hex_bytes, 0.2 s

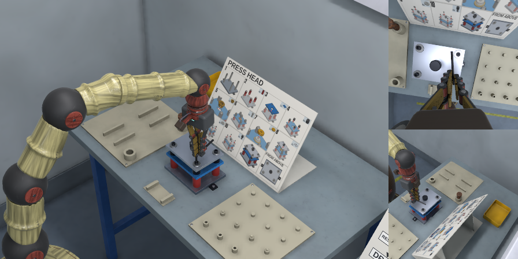R 3 1321 1435, 3 100 5, 78 0 -62, 5. Base. Camera 1470, -1 65 76, 100 1 0

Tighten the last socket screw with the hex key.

7F28458017DD80FB4CFFF800800800
